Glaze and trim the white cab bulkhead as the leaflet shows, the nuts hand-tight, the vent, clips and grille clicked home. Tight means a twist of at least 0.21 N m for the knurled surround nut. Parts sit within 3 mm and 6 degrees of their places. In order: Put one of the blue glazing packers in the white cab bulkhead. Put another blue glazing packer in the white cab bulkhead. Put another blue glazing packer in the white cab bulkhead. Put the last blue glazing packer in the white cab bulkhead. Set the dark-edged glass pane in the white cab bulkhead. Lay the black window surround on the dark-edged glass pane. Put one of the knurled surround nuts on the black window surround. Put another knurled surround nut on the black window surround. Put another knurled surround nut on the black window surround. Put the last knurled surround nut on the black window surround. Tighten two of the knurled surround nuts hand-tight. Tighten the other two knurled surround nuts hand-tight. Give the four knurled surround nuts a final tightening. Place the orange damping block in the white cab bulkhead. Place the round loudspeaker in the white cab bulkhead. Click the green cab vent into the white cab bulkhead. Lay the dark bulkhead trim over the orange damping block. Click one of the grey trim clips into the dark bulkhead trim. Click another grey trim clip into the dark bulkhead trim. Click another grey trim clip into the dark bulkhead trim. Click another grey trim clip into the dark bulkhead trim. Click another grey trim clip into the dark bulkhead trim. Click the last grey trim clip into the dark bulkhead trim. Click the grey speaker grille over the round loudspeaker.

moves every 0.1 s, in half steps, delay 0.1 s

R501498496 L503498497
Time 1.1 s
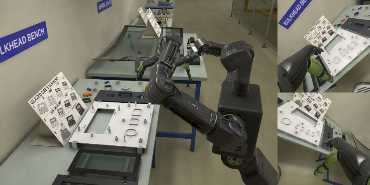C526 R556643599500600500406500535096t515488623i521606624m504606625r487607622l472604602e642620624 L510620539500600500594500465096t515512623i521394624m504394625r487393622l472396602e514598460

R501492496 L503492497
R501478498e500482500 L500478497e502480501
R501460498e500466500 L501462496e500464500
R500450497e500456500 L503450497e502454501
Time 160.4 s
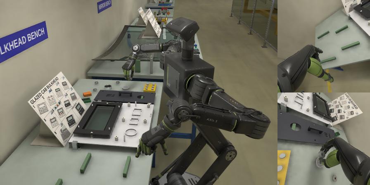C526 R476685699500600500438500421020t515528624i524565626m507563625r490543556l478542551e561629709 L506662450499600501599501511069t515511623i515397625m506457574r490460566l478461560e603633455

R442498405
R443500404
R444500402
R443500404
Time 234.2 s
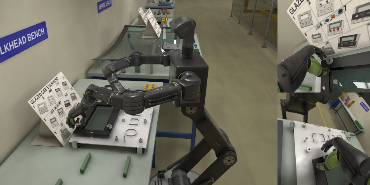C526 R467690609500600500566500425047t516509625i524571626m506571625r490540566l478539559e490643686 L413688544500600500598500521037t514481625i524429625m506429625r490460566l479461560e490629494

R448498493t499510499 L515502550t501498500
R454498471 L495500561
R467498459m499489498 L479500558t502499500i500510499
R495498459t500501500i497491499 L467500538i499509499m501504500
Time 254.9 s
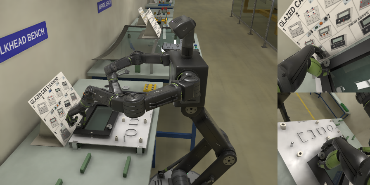C526 R463688605500600500533500406044t515517624i524576625m507576625r490540566l478540559e493642689 L410688549499600500600500493044t515483624i524424625m506424625r490460566l479461560e490631493

R464478506500508500500 L542472494500508500500
R469488505500520500500 L542482494500522500500
R475496505500530500500 L545494494501532498500
R474498506500534503500 L553498493501536498500
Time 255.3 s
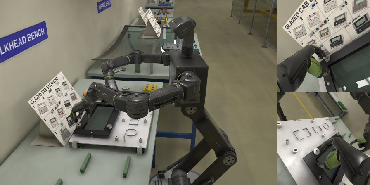C526 R456684606501600500527499404044t515517624i524576625m507576625r490540566l478540559e491640688 L418682548499600500599501485044t515483624i524424625m506424625r490460566l479461560e495629487

R469498505500534503500 L562500492500536500500e536498458
R461498506500534500500 L567498492500538500500e539496457
R454500508500536500500 L572498490500538500500e542500457
R450500509500536500500 L572500490501536498500e544504461
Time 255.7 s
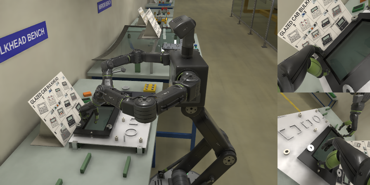C526 R449684607500600500501500400044t515517624i524576625m507576625r490540566l478540559e492639690 L431682546499600500591501458044t515483624i524424625m506424625r490460566l479461560e503629477

R448498511499534502500 L574500490501536498500e544502464
R451496511500534503500 L573498492500536500500
R452496509502534501500e492486491 L565504495498532499500
R451496508500534500500e489488485 L551514496498528499500
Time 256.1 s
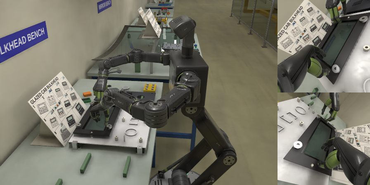C526 R437684609500600500474500403044t515517624i524576625m507576625r490540566l478540559e492638689 L446683544499600500576501435044t515483624i524424625m506424625r490460566l479461560e514629469

R449498507499534502500e489490485 L534524497501518498500
R449500507500534503500 L517532499
R455500506502532501500 L508528499
R465502507500528500500
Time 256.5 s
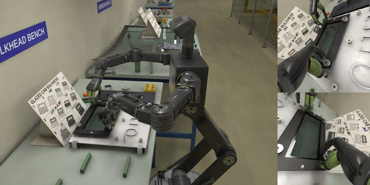C526 R426684611500600500450500413044t515517624i524576625m507576625r490540566l478540559e489636686 L454688543499600501566501425044t515483624i524424625m506424625r490460566l479461560e518631466

R478514505499520502500
R490524505
R499522504502502501500
R500510503
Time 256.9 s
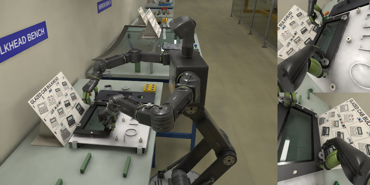C526 R420688611500600499438500422044t515517624i524576625m507576625r490540566l478540559e488637684 L454689543500600501567501425044t515483624i524424625m506424625r490460566l479461560e518632466

L502498501
hold
hold
R528498495t500505500i499495500m500495500 L493496484498500499500t500495500i500505500m501504500
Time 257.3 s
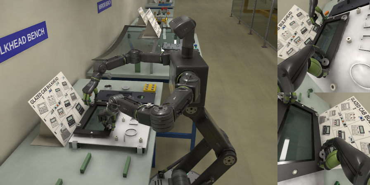C526 R420689612500600500438500422044t515517624i524576625m507576625r490540566l478540559e488637684 L454689543500600501567501425044t515483624i524424625m506424625r490460566l479461560e518632466

R545500494498498499500t501510499m500495499r500500499l501500499 L489494467
R525500517t500504500i500496500m500496500r500500501l500499500 L511494481m500504500
R493500539500500500500t501510498i500496499m500494498r500500499l500500499 L540496505t501493499i499504499m500502499r500500499l500500499
R469500539t502519495i499491498m499485496r500500497l500500497 L545500531t502482496i499513498m499507498r500500497l500500497
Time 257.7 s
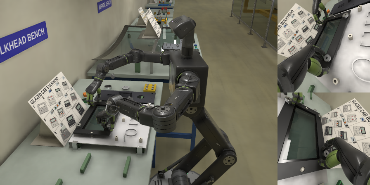C526 R424689612500600499439499421036t515524624i524571625m508579627r490540566l479539559e490637687 L454689539500600500567501426039t515478624i523420626m506428625r490460566l479461560e521632465

R457500529t502522493i498489497m498480494 L535502548t503472491i499524495m500513495l501500497
R458500509t501512496i497487497m499485495r500500497 L517502554t503471488i498525494m501521493r500500497
R469498484t498482504i499496500m500506502r500500502l500500502e477498456 L491500545498502499500t498516504i501496501m501504500r500500502l500500502
R493496459t498474506r500501503l501499503e479496460 L463498518l500500502
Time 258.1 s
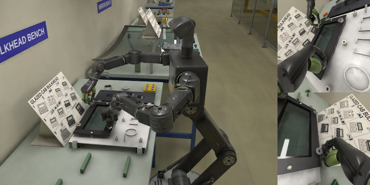C526 R416690615500600500438500421006t517542619i523565624m506562621r490540562l479539556e489639684 L458689548500600500567500425000t518450615i522441621m506439621r491460563l479461557e518632466

R513496451t498474505i501506502e488496477 L451498492
R535500462t501488501m500502501r500500502l500500501e500492503 L459500468t498511502l500500501
R548498478e509494521 L472502447t491508501e514496493
R547500504t503505500e518500534 L494502439t487506501
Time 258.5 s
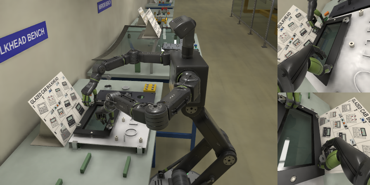C526 R420690608500600500438500421043t514513625i524571626m506572625r490540566l479539559e486637680 L451689547501600500567499425033t531477623i524429625m506429625r491460566l479461559e513632470

R532500525t501507500e521500537 L513498451t484500500
R509502542t500507500e519500533 L541500483t494497500
R485496548 L552496510t498497500
R465496544t500503499 L551498536t501497500i500505500
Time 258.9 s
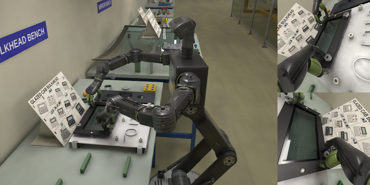C526 R424690612500600500439500421039t515520625i524571626m507577626r490540566l479539559e490637687 L454689538499600500567501426040t514480624i524421626m506429625r491460566l479461559e520631465

R455496530m499491498 L541500551i500512499
R458498506i498494499m499492498 L517502554i499512499m501507499
R470498477i499493499m500499500 L485498542i500503499m501508498
R491498455i500498499 L459498517i500499500m500502499
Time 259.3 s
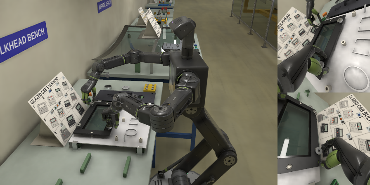C526 R416689615500600500438500421033t515522624i524572626m506569625r490540566l479539559e488638684 L458689548500600500567500425033t515478624i524431625m506428625r491460566l479461559e518632466

R515498452 L451500492e477496515
R538496464i500501500m500501500 L461498469m500499501e493492505
R554496478 L472496452t492496499
R548496499t509509500 L492498445t490492499i500499500
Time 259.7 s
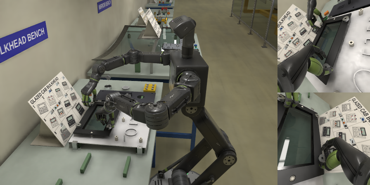C526 R420689608500600500438500421039t511516624i524571625m506571625r490540566l479539559e486637680 L451689546501600499567499425042t526486625i524429625m506429625r491460566l479461559e513631470

R532496525t503505500 L517498456t489489499
R509498545t500501500 L541498483t497497500
R488498551 L552494510t499500500
R465498544 L550496537i500505500
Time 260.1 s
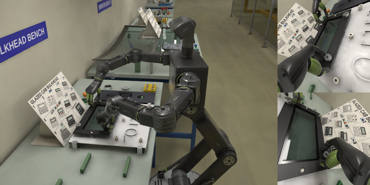C526 R424689612500600500439500421036t516523624i524571625m507578626r490540566l479539559e490637687 L454689538499600500567501426037t513476624i523421626m506429626r491460566l479461559e520632465

R457500529m499490498e487498478 L538498551t502501500i501513499
R459498505i498493499 L516500556i500513499m501506498
R471496475i499493499m500499500 L485500542i500503499m501508497
R492498454i500498500 L460500516i500499500m500502499
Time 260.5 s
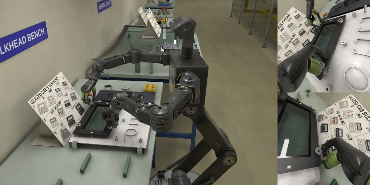C526 R416689615500600500438500421033t515523624i524571625m506570625r490540566l479539559e488637684 L458689548500600500566500425032t515477624i524431625m506428625r491460566l479461559e518632467

R513500451i500501500 L453500491i500497500m500500501
R537498463m500501500 L459498468m500499501
R555498476t507505500 L471498451t492496499
R551500499t510509500 L492498445t485492500
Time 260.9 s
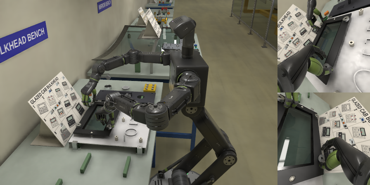C526 R420689608500600500438500421040t509516624i524571625m506571625r490540566l479539559e486637680 L450689546501600500567499425043t527487625i524429625m506429625r491460566l479461559e513632470

R533502526t504505500 L518498458t489489499
R508500546t500501500 L543500484t498497500e537494479
R487498552t499499500 L552496510t501500500e526492485
R465500544 L549498535t502501500
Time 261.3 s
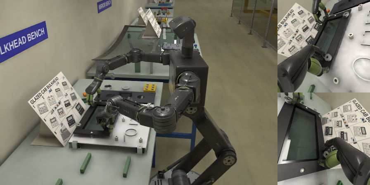C526 R424689612500600500439500421036t516523624i524571625m507577626r490540566l479539559e490636687 L454689538499600500567501426036t513476624i523421626m507429625r491460566l479461559e520632465

R454502529m499491498 L539500550i500512499
R458500503i498493500m499494499 L517500554t501501500i499513499
R474498475i499494500m500499500 L486500541i500503500m500508498
R494498455i500499500e482496463 L462500517i500499500m500502499
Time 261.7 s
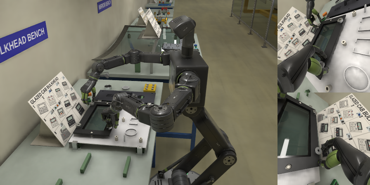C526 R415690615500600500438500421033t515522624i523571625m506570625r490540566l479539559e488638683 L458689548500600500567500425032t515477624i523431625m506428626r491460566l479461559e518632466

R515498452e489490480 L453500494
R537498466 L461498472i500498500m500499500
R556498477t506505500 L472496452t492495499
R554498499t509509500 L492496445
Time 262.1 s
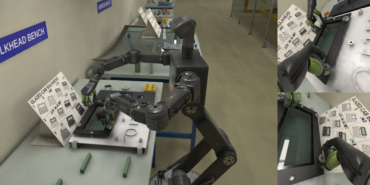C526 R420690608500600500438500421040t510516624i524571625m506571625r490540566l479539559e486636680 L451689546501600500567499425042t526486625i524429625m506429625r491460566l479461559e513632470

R536502526t503505500 L517500456t490489498
R509502545t500501500 L541498486t498497500
R488498551t499499500 L553494512t501500500
R467498545 L551498536t502502501i501505500
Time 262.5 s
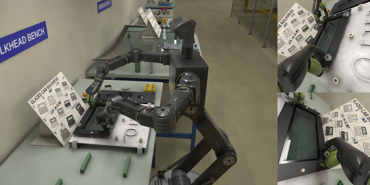C526 R425690612500600500439500421036t516523624i524571625m508577626r490540566l479539559e490636687 L454689538499600500567500426036t513476624i523421626m506429625r491460566l479461559e520632465

R455500530m498490498 L539500550i501513499e481494510
R458500506i498494499m499491498e477500462 L515502553i500512499m501507499
R470498477i498492499m500498500e474494454 L483498541i500503500m501509499
R491494455i500498500m500501500 L460498516i500499500m500502500
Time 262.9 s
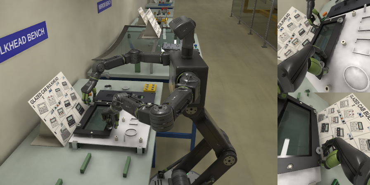C526 R416690615500600500438500421033t515522624i524572625m506570625r490540566l479539559e488637684 L458689548500600500567500425033t515478625i524431625m506428625r491460566l479461559e518631466

R515500452 L451500490
R537498463i500501500m500501500 L459498468i500498500m500499500
R554498478i500501500 L472498452t492495499m500499500
R548498502t508509500 L493498449t488490499
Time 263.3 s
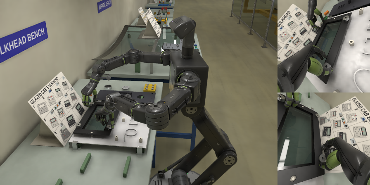C526 R420690608500600500438500421039t511516625i524571625m506571625r490540566l479539559e486636680 L450690545501600499567499425043t524487625i524429625m506429625r491460566l479461559e513632469

R531500529t503504500 L520500462t493491498
R508500546t500501500 L543498487t499498500
R488496551 L552496510t501501500
R465496544t499499500 L549500535i500505499
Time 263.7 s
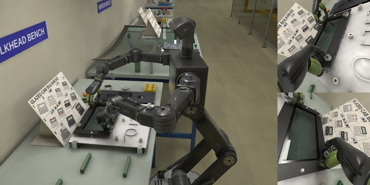C526 R424690612500600500439499421037t516523624i524571625m507578626r490540566l479539559e490636687 L454689538499600500567501426037t513476624i523420626m506429625r491460566l479461559e520632465

R455498527m499490498 L536500550i500513499
R458500503i498493499m499492498e479500460 L515502553i499513498
R471498475i498492499m500498500e477494456 L483500541i500503499m501508498
R494498455i500498500m500501501 L457498516i500499500m500502499
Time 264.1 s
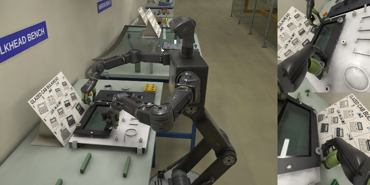C526 R416690615500600500438500421033t515522624i524572625m506570625r490540566l479539559e488637684 L458689547500600500567500425033t515478624i524432625m506428625r491460566l479461559e518632466

R516502453 L450500491i500497501m500500501
R537496463i500501500m500501500 L458496469m500499501
R552496473t506505500i500501500 L470496455
R536496483t509509500 L479496463t490489500
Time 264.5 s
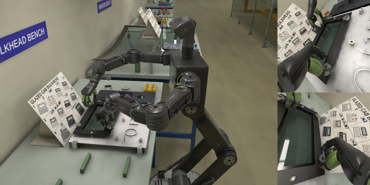C526 R420690607500600500438500421040t511516625i523571625m506571625r490540566l479539559e486636680 L450690545501600499567499425044t524488625i524429625m506429626r491460566l479461559e513633470

Rt503505500 Lt492488499
R502500501t500501500 Lt498497500
Lt500501500
Rt499499500 L506496502
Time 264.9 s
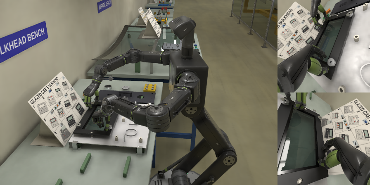C526 R422690605500600500438500421033t516523625i524571625m506571625r490540566l479539559e487635682 L447690542500600500567500425032t514476624i524429625m506429626r491460566l479461559e515633469

hold
hold
L503498500
R502498501
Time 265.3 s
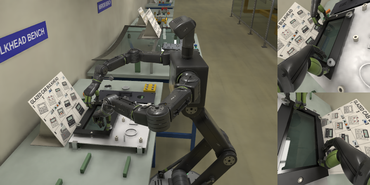C526 R423690606500600500438500421033t515522625i524571625m506571625r490540566l479539559e487635682 L448690542500600500566500425034t515478625i524429625m506429626r491460566l479461559e515633468

L503498503
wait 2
R514498517 L517498486
R523500535 L532498475
R509498548 L547496488
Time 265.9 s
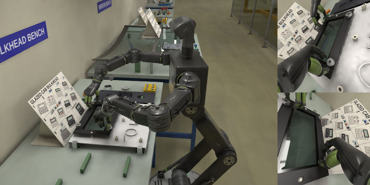C526 R424690607500600500438500421033t515522625i524571625m506571625r490540566l479539559e488635683 L449690540500600500566500425034t515478625i524429625m506429626r491460566l479461559e516633468

R486498546 L552496510e520490489
R462500541e504506501 L548500533e501494498
R450502528m499490498e487502475 L536502547i501513499
R456500502m499493499 L514502551i500512498m501509498
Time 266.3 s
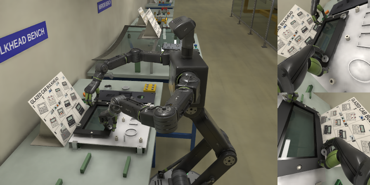C526 R421690614500600499439499421039t515522625i525577626m507576626r490540566l479539559e490636687 L457689541499600500567501426042t515478625i524421626m505421627r491460566l479461559e521632465

R472496474i499495500m500499500 L482498542i500502500m501509498
R497498455i500499500 L460498519i500498500m500502499
R518498452 L451498495m500499500
R538498464m500501500 L461498469
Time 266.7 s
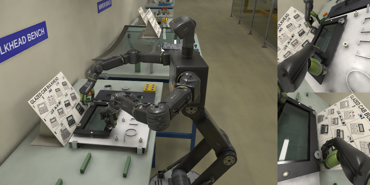C526 R415690611500600500438500421034t514522625i524571626m506570625r490540566l479539559e486636679 L455690549500600500567500425033t515478625i524430625m507430625r491460566l479461559e514632469

R553498475t507505500 L472498450t493495499
R549496498t510509500 L493498444t487492499
R533498526 L518498458t489489498
R511498546t500501500 L543498484t498497499
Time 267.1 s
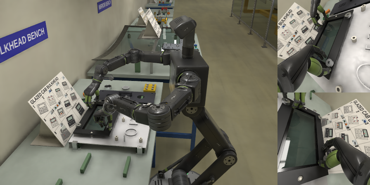C526 R424690607500600500438500421034t515522625i524571625m506571625r490540566l479539559e488636683 L450690541500600500567500426036t516479625i524429625m506429625r491460566l479461559e516632468

R491498550e510500516 L552496510t501501500
R466498542e497500495 L549500535t502502501
R454498529m499491498e485500477 L536500547i500513499
R459500505m499492498 L515502550i499512499m501507499
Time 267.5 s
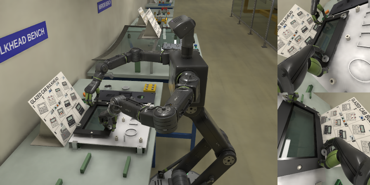C526 R421690614500600499439500421038t515523625i525576626m507577626r490540566l479539559e490635687 L456690541499600500567501426041t515477624i525421626m505422627r491460566l479461559e521632465

R471498478i498493499m500498500 L486498541i500502500m501509498
R494498458i499498500m500501501 L462500517m500502499
R515500452i500501500 L454502492i500497500
R537500463i500501500m500501500 L462498470m500499501
